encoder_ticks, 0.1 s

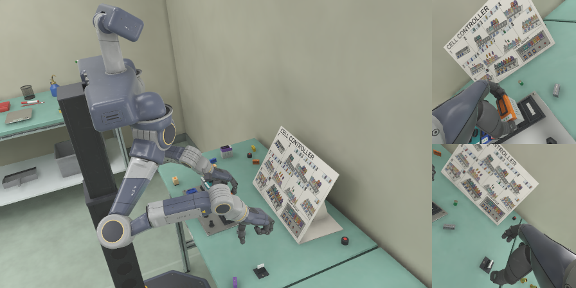R joints -42 -46 69 117 56 -60 -22, 308 -381 151, 0 0 -100, 100 9 0, 75, tips 15 2 124, 24 92 125, 6 91 125, -10 40 66, -22 39 59. L joints -39 8 -28 96 -30 -87 63, 329 -80 103, 0 0 -100, -100 1 0, 50, tips 16 -14 124, 24 -79 125, 6 -79 125, -10 -43 56, -22 -42 51. Torso joints 680. Base. Camera -68 -1171 986, 29 82 -49, 92 -38 -9
1570,1525,2832,3381,2683,1364,1792,75,15,2,124,24,92,125,6,91,125,-10,40,66,-22,39,59,1606,2138,1734,3146,1710,1055,2770,50,16,-14,124,24,-79,125,6,-79,125,-10,-43,56,-22,-42,51,680,0,0,2048

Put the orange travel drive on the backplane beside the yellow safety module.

1570,1525,2831,3382,2683,1365,1793,75,15,2,124,24,92,125,6,91,126,-10,40,66,-22,39,59,1607,2123,1733,3111,1700,1096,2795,35,17,-43,118,23,-65,123,6,-64,121,-10,-43,55,-21,-42,51,680,0,0,2048
